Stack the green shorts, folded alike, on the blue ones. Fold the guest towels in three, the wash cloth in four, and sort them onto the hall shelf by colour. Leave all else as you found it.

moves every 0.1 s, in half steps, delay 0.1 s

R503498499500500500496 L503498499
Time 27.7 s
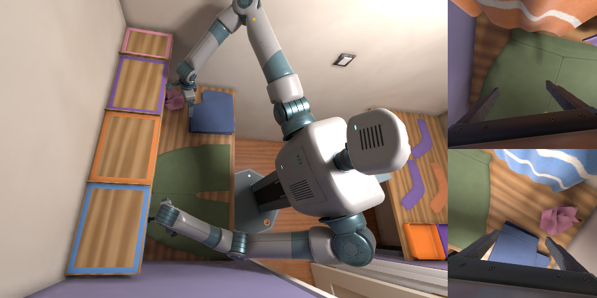C568 R493759404500600500469500595128e548640444 L481782259500600500469500595128e556743230

R502498488
R501500473499502502492
R499500455
R498502444499502502500
R497502442499502502492e491572507
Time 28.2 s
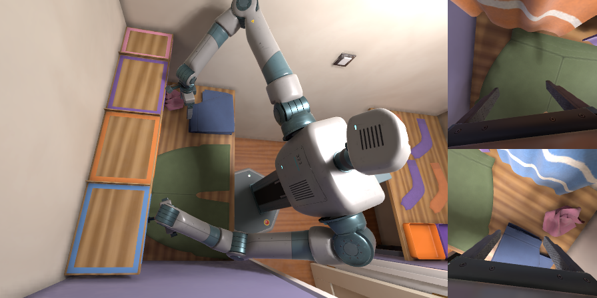C568 R492760399500600500470500595117e547644445 L481782259500600500469500595128e556743230

R497502444499504502500e478544496
R498500446499504504500e457494476
R497502444e439460462
R495502435499502504493
R493504423499504504500
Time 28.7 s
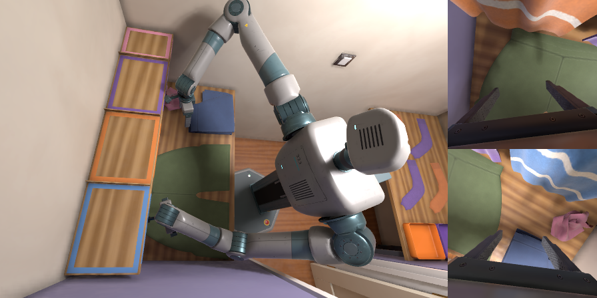C568 R491761386498600500472500596102e541649442 L481782259500600500469500595128e556743230

R492504414499504504492
R494506409497504503500
R495504411497504503496
R498504427
R499500449497502501500
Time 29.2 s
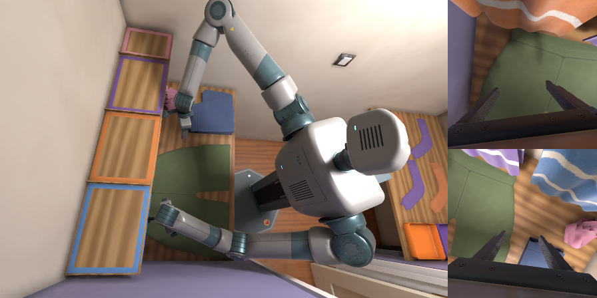C568 R489762367496600499475500597090e522640427 L481782259500600500469500595128e556743230

R501500473
hold
hold
R503496499
hold
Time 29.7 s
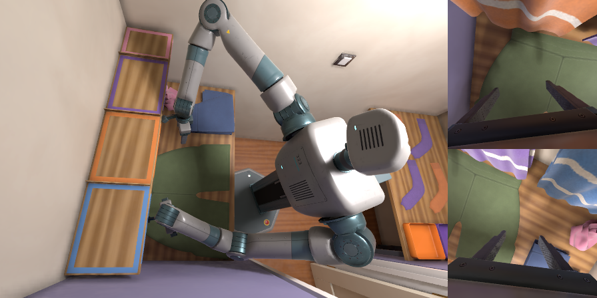C568 R488763363495600498476501597090e517639422 L481782259500600500469500595128e556743230

hold
hold
R504496499
hold
R504496499
hold
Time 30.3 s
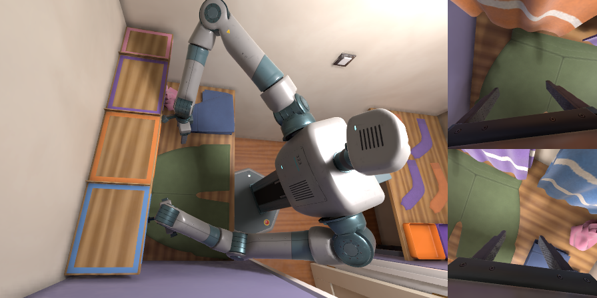C568 R488762362495600498476501597090e517639422 L481782259500600500469500595128e556743230

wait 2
L504500499499500502500
L508506501499500504500
L515514501499500508500e521520507
L519520500499498510500e536532513
L526526499497498514500e547540517
L532530499495498515500e559546519
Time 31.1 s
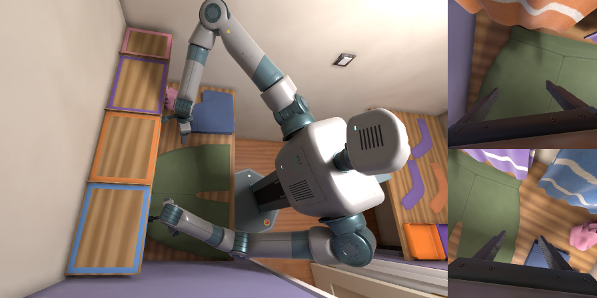C568 R488762363495600498476501597090e517639422 L483784260496600499469500595128e560746230

L539530497493496519500e571552521
L546528495493496521500e583554523
L552524491494494523500e593554526
L558518486492492523500e598552528
L562512481492490523500e602548530
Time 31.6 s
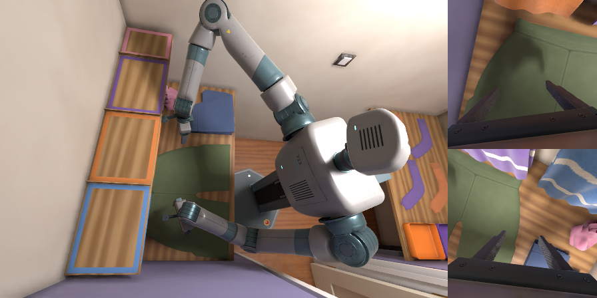C568 R489762363496600498476501597090e517639422 L491791259482598495466499594128e577758235

L565506478490490522500e604542530
L566500475490488522500e604534530
L566494470489488519500e598528528
L564490470490488518500e591520526
L557488469491490514500e579516524
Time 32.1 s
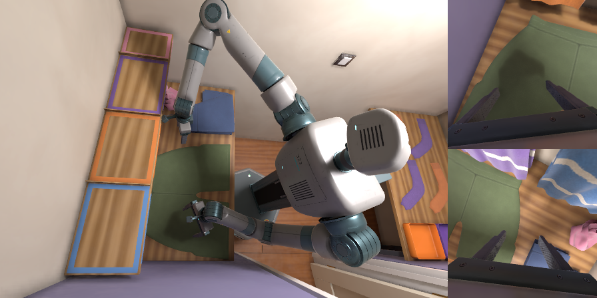C568 R489762363495600498476501597090e517639422 L506792254466593486459498591128e602768242

L550486471492490512500e567510521
L543488475493492508500e552506516
L532490482495494507500e536504513
L519494490497496503500e519502507
L508496494
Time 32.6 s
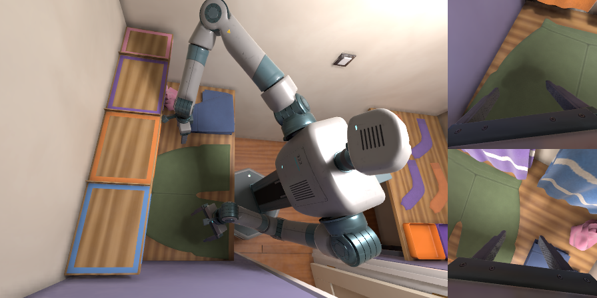C568 R489762363495600498476501597090e517639422 L516790249459589478453500588128e617770246

hold
hold
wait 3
L504498499
L505496498
hold
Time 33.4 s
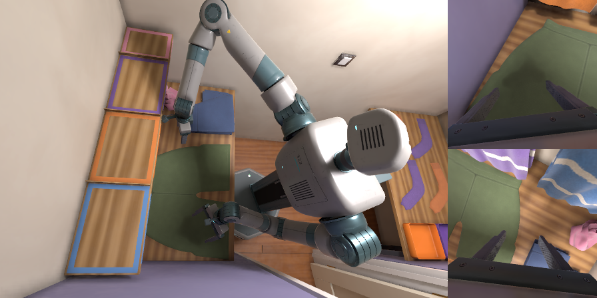C568 R489762363495600498476501597090e517639422 L517789248459588477452500588128e618770246

hold
L503500499
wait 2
B496498508
B487495525
B479491542
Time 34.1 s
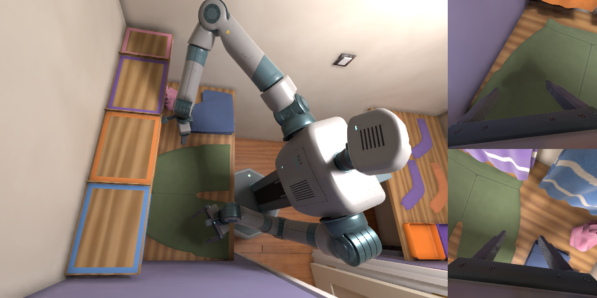C568 R488763361496600498474501597090e517639422 L519789247460588476450500587128e619770246

B474489552
B473488554
R503498499 B476490546
B485494531
hold
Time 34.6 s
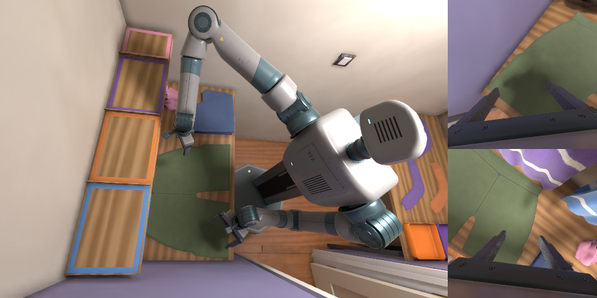C568 R490762345496600497457501590090e507639410 L541789239464588469436500577128e638770255

hold
hold
hold
hold
hold
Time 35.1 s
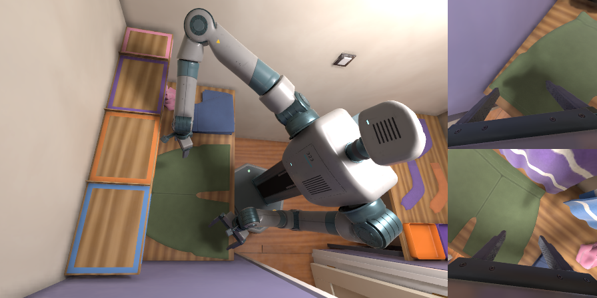C568 R489762343496600497456501590090e505639408 L541789237465588469435500576128e640770256

hold
hold
hold
R502498501
R502496505
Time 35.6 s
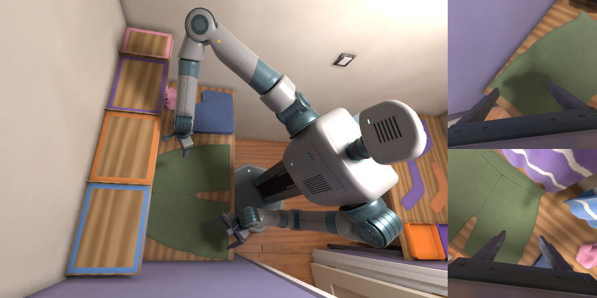C568 R489762344496600497456501590090e505639408 L541789237465588469435500576128e640770256

R500494513501504503500
R496494522503506503500
R491494531502508505500
R488494540504508506500
R489494549504512506500
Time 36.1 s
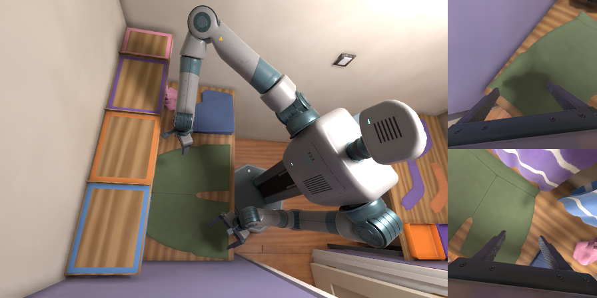C568 R488762347494600499459499591090e507639411 L541789238464588469435500576128e640770256

R488494557506514506500
R491494562506516506500
R492496565506516508500
R495500568506518508500
R499506570506520508500
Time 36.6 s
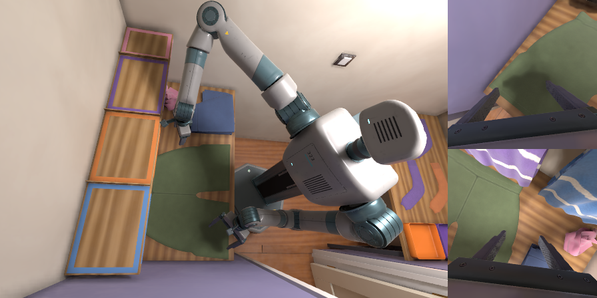C568 R485761362489599503471494595090e515642422 L541789238464588469435500576128e640770256

R501510568506520506500
R508516562506520506500
R512520555504520506500
R518528546502520505500e546566544
R521534537503520503500e543578541
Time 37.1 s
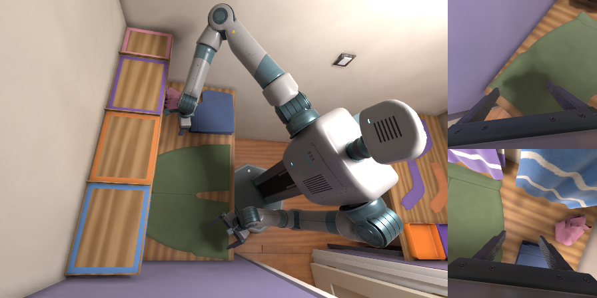C568 R485764375486599508485490598090e526652435 L541789238464588469435500576128e640770256

R525540526503518503500e540588531
R525544513501518503500e540596525
R527546497499516502500e536606517
R527548478497514501500e530612506
R525548460497510501500e520616492
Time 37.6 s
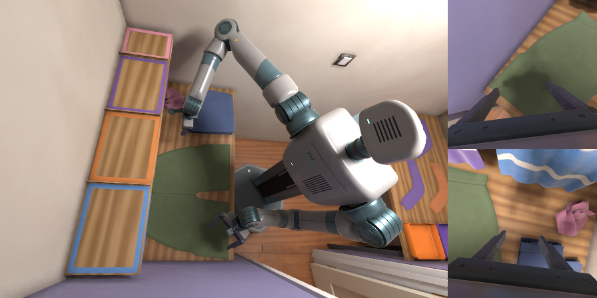C568 R490775380485598511501489599090e535672442 L541789238464588469435500576128e640771256

R524550445497508501500e513620481
R518546430497506503500e503616467
R515540416497504503500e496612458
R512534407494502504500e489606447
R509526397494500504500e483600439
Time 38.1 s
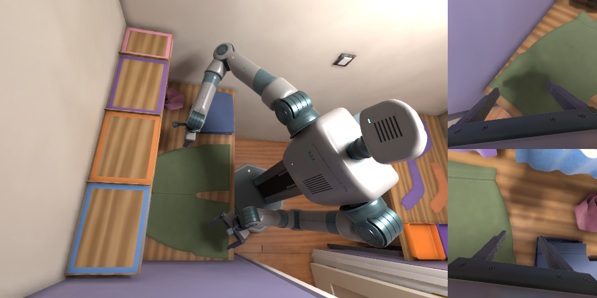C568 R494786365485598509506492599090e537698437 L541789238464588469435500576128e640770256

R506518392495498507500e477590433
R504510387495496507500e472580424
R503502384495494509500e469572421
R502494386495492509500e465562418
R501486388497492509500e464554415
